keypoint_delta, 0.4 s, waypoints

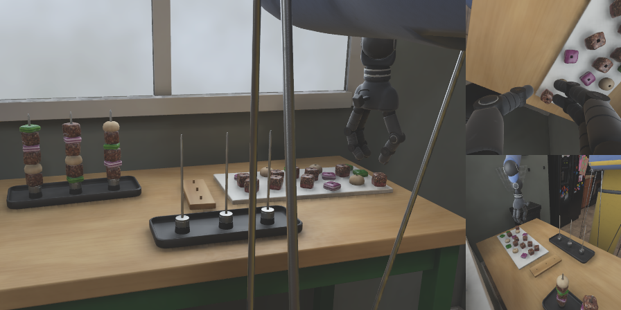R 346 304 1171, 6 100 4, -64 0 77, 36, tips 0 -30 176, 15 29 178, -15 29 178. Camera 414, 0 26 97, 100 -2 0

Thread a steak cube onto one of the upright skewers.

R499500599482501482494501501t500500501i500500500m500500500
